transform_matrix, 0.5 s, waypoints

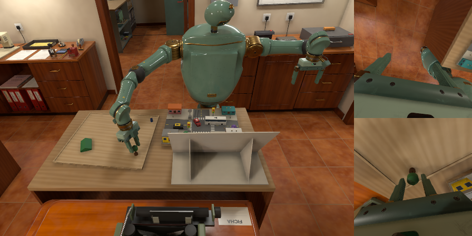R 622 -427 61, 8 16 -98, -89 45 0, 42. L 340 458 243, 0 0 -100, 0 -100 0, 110. Base. Camera 1379 -170 812, -79 -4 -61, -2 100 -4
right matrix: -0.441 -0.894 0.078 0.622 -0.879 0.448 0.162 -0.427 -0.180 0.003 -0.984 0.061; gripper: 0.042
left matrix: 1.000 0.000 -0.001 0.340 0.000 -1.000 0.000 0.458 -0.001 0.000 -1.000 0.243; gripper: 0.110
base: 0.000 0.000 0.000

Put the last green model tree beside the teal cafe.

right matrix: -0.441 -0.894 0.081 0.622 -0.879 0.449 0.162 -0.427 -0.181 0.001 -0.984 0.056; gripper: 0.019
left matrix: 1.000 0.000 0.000 0.340 0.000 -1.000 0.000 0.458 0.000 0.000 -1.000 0.243
